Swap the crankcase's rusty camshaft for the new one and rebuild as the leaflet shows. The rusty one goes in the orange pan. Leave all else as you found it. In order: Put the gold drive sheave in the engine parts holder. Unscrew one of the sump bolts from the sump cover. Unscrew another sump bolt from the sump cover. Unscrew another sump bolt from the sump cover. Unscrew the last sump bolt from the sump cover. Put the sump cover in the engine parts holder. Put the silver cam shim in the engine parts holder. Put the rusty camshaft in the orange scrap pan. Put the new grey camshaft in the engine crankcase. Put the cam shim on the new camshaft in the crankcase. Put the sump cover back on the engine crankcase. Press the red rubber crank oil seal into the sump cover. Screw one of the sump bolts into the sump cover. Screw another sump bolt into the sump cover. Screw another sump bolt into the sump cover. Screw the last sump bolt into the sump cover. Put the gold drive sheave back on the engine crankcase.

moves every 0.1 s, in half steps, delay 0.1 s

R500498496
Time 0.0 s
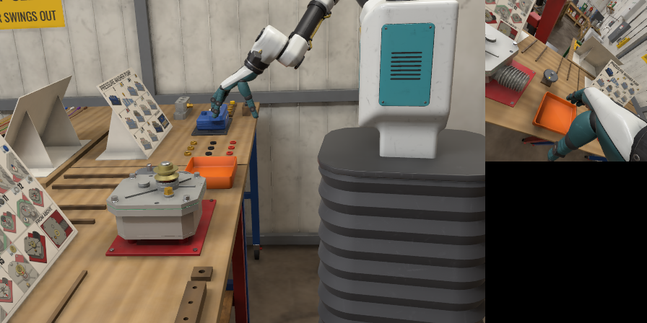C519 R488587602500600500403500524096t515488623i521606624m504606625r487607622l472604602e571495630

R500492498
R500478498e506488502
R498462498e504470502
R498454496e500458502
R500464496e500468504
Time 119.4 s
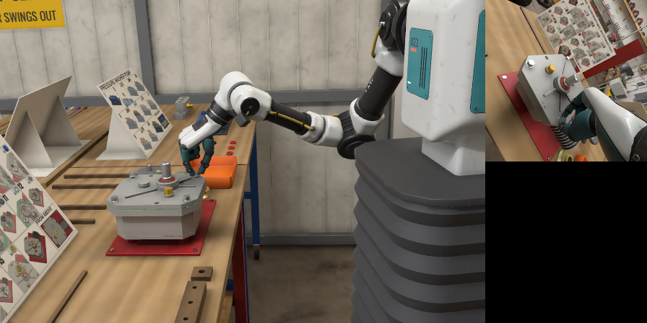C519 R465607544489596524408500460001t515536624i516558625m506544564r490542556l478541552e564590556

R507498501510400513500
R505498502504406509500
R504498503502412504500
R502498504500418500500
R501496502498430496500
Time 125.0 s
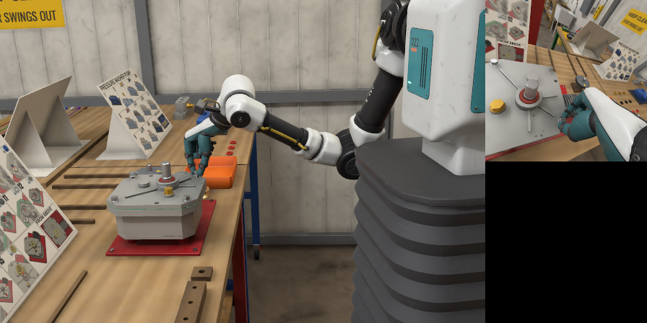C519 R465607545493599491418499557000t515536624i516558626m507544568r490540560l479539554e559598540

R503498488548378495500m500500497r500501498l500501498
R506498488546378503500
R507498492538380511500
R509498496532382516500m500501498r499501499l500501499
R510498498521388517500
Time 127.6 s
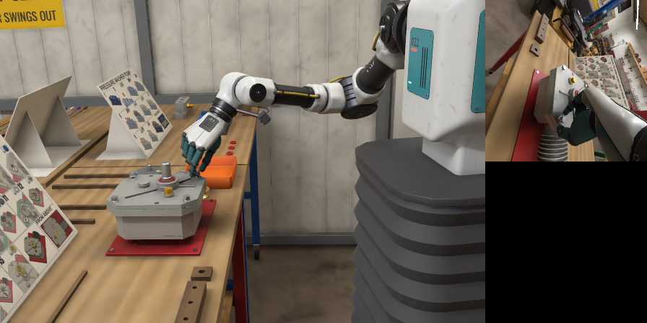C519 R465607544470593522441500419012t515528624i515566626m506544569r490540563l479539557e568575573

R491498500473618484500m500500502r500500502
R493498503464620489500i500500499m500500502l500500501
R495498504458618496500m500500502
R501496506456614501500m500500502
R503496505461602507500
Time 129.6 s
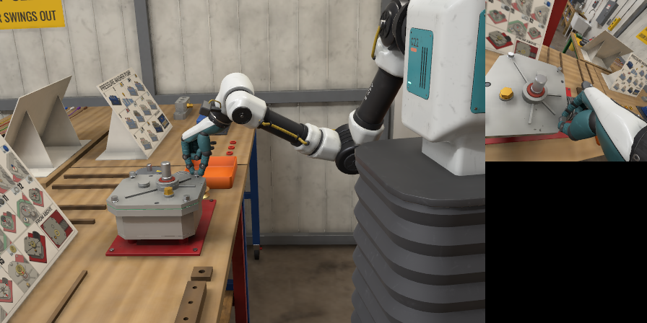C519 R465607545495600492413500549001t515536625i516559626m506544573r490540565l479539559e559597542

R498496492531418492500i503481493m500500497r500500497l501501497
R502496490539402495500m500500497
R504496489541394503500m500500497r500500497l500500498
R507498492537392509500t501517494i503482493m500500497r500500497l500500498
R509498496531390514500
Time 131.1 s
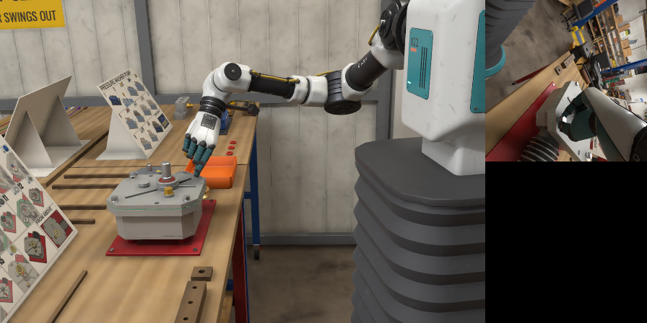C519 R465607545462592497507500400000t515536624i516558626m507545563r490542556l478541551e557570574

hold
R501496497502496499500t501510497i502489497
R499496498501494497500t500502500i500498500
R499496498499492498500t500498500i500502500
R499496498499494498500t500497500i500503500
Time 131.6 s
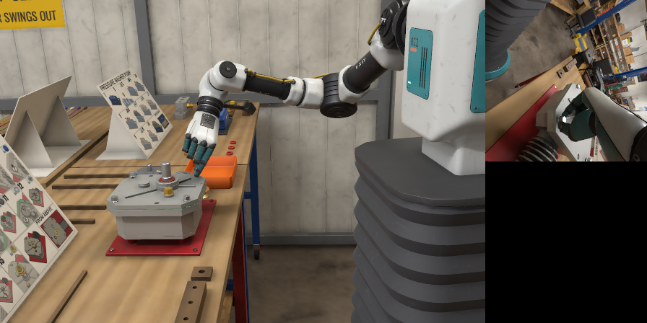C519 R465607545463593496510500401001t515535624i516559626m507545563r490542556l478541551e556571573

R501486497t500494499i499506499m500500502r500499501l500499501
R501470497t500494499i499506499m500497504r500499504l501498503
R504446498501504502500t500496500i500503500m500499507l501498505
R504430498501508502500i500501500m500500504r500499507
R501434497m500500503
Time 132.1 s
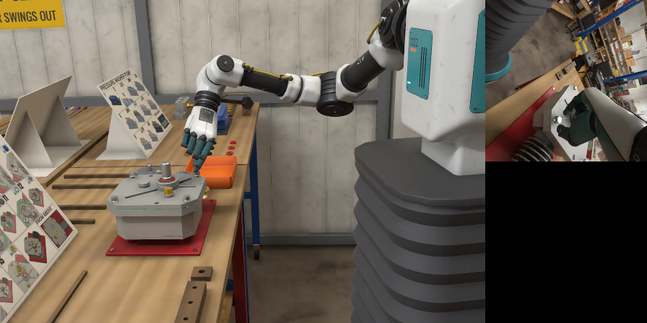C519 R465602545463593495512500401011t515528624i515566625m507542567r490541559l479539554e554569574

R501452497500504500500m500500502r500499504l500500502
R500474496r500500502
R501488497m499500502l500500502
Rm499500502r500500501
Rm500500502l501500502
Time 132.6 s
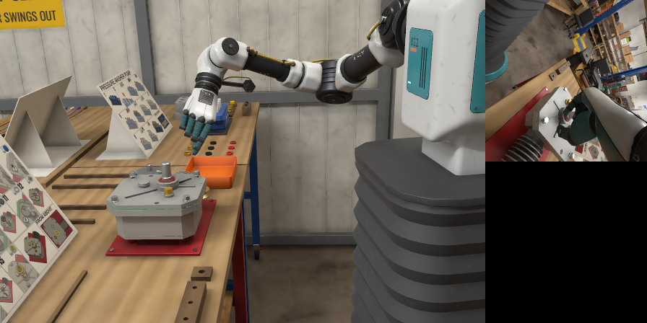C519 R465593544463593497509500400011t515528624i515566625m507543571r490540565l478539558e555563578

Rm500500502
Rm500501502 B501504500
B503516499
B507531499
B510543499
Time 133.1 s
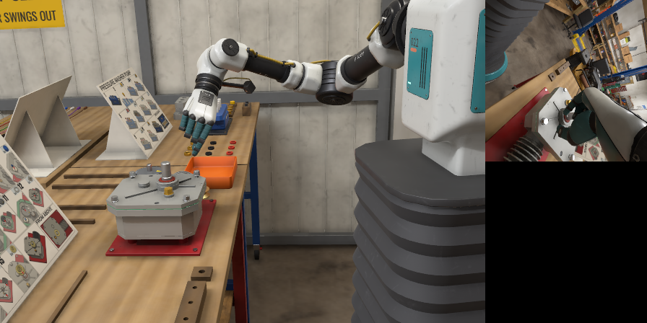C519 R465593542463593496508499400011t515528624i515566625m506543574r490540566l479539559e555563575

B511550498
B510548498
B509541499
B506527499
R502502517498502501500 B503511499
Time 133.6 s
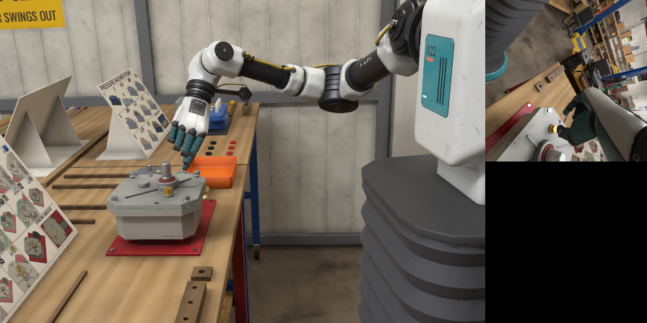C519 R462592514463593498508501400011t515528624i515566625m506543574r490540566l479539559e552562549

hold
hold
hold
hold
hold
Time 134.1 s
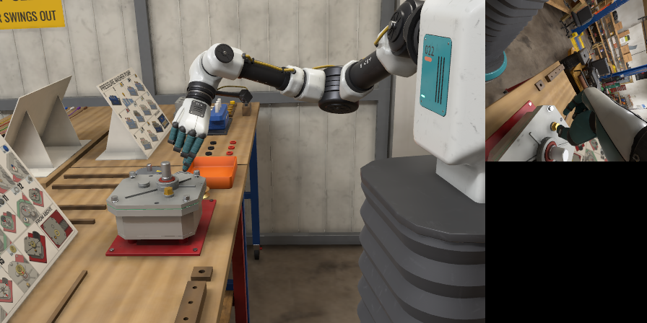C519 R462593517462593497507499400011t515528624i515566625m506543574r490540566l479539559e553562549

hold
hold
hold
hold
hold
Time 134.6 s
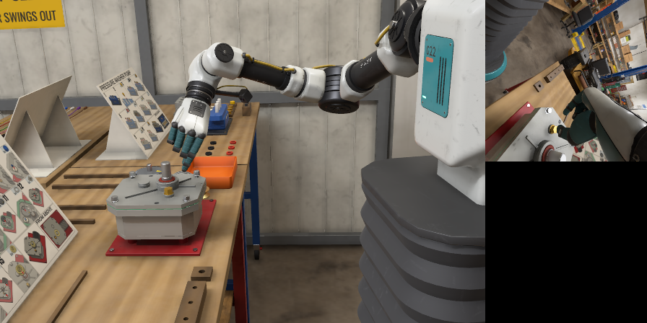C519 R462593516462593497507500400011t515528624i515566625m506543574r490540566l479539559e552562549

hold
hold
hold
hold
hold
R501498497500510500500
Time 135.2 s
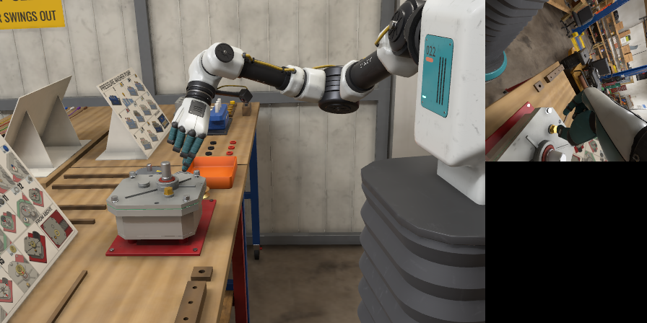C519 R462593516462593497507500400011t515528624i515566625m506543574r490540566l479539559e552562549

R502498495499520498500
R501500493497536499500
R500500491497550499500
R501502488496564497500
R499502485496574495500
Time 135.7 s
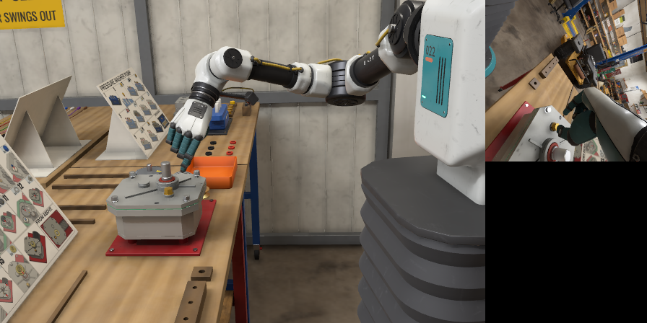C519 R462593516464593506480499402011t515528624i515566625m506543574r490540566l479539559e559557553

R498502483492580493500
R497502484490586489500
R494502487488588488500
R492502488485588487500
R495504489482588486500
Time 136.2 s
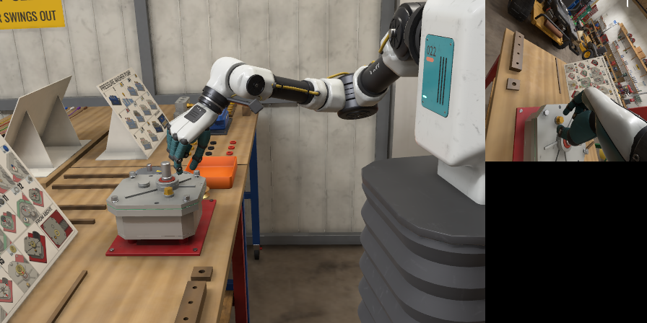C519 R462595513481597518422496437011t515528624i515566625m506543574r490540566l479539559e560575542

R496504491480590487500
R497504490477590489500
R498504492474588493500
R501506493474588497500
R502506495474588501500
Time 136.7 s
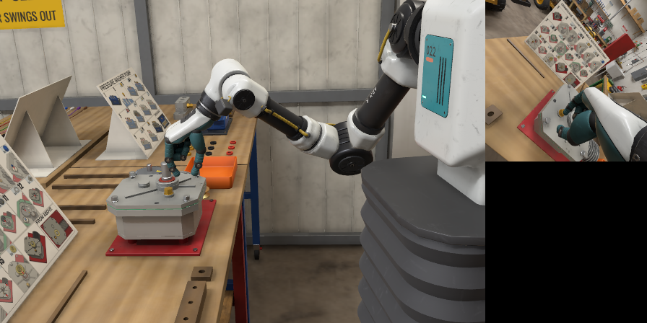C519 R462596511498600507400498500011t515528624i515566625m506543574r490540566l479539559e553592521

R504506494474588506500
R505506491477588511500
R506506490482586513500
R506506488485586514500
R506508488488578512500
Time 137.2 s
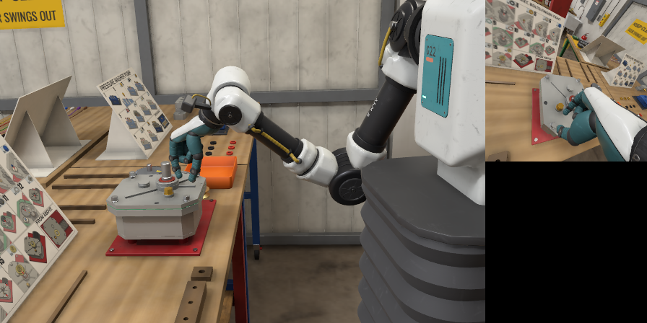C519 R462598510489599489426499567011t515528624i515566625m506543574r490540566l479539559e549600499

R504510489492568511500
R503516492496548506500
R501518493498528505500
R502512495499512503500
R503506496500504500500
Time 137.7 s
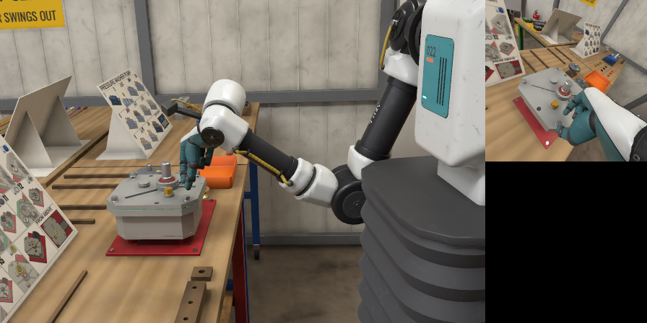C519 R462601508475596492468500595011t515528624i515566625m506543574r490540566l479539559e548602483

hold
hold
R501496497
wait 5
R500508500
R500522500
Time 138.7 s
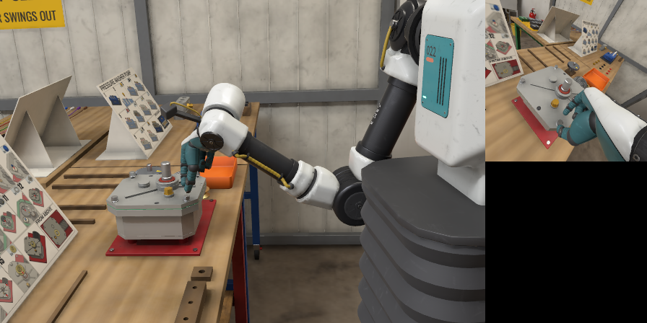C519 R462602508475596492469500595011t515528624i515566625m506543574r490540566l479539559e548602483

R502528499
R502526499
R501514497
hold
R501498497
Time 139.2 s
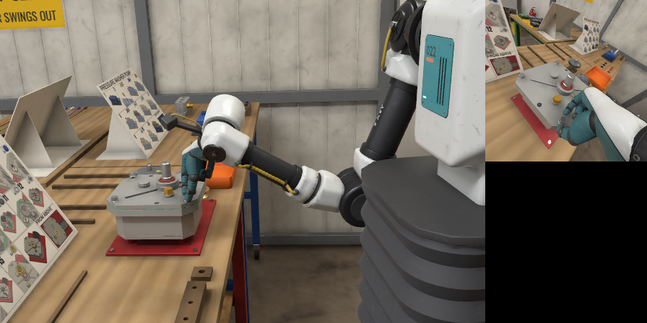C519 R462608509475596492469500595011t515528624i515566625m506543574r490540566l479539559e551603483

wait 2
Rt500505500i500496500
R501496497500498500500
R501496497500496500500i500495500
Rt500504500i501495500
R502496499500496500500t500504500i501495500
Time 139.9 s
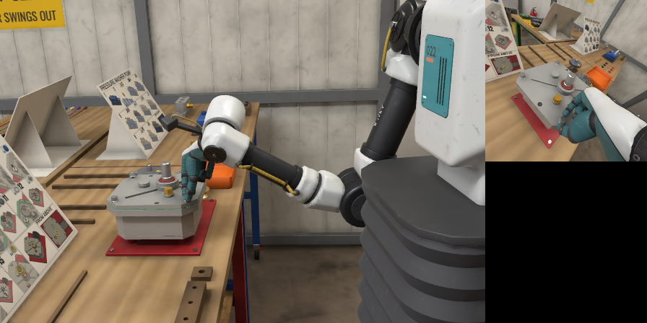C519 R462608508475596492468500595005t515533624i515562625m506543574r490540566l479539559e551603483

R501496497500496500500t500504500i500500499
R501496497502494499500t500501500i500498500
R501498497501488497500t500506498i501492498m500500499r500500499l500500499
R499498498504466494500t501512495i502485495m500500497r500500497l500500497
R497498499506442488500t501516494i503481493m500500497
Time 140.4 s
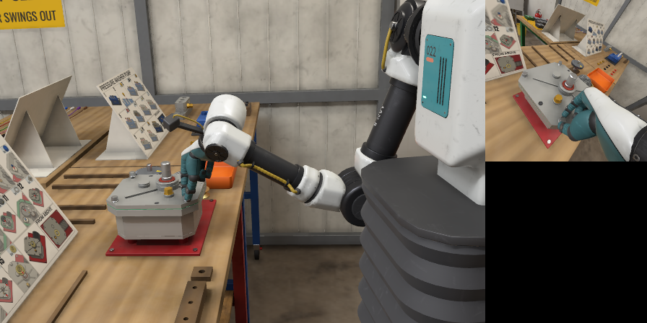C519 R462608508476597491463500593001t515535624i516560626m506543574r490540566l479539559e552603484

R497496499513418485500i503482493m500500497r500500497l501501497
R496496497518402482500m500500497r500500497
R497496495525392483500m500500497l501501498
R498496492531390485500m500500497r500500497l500500498
R500496491533390491500
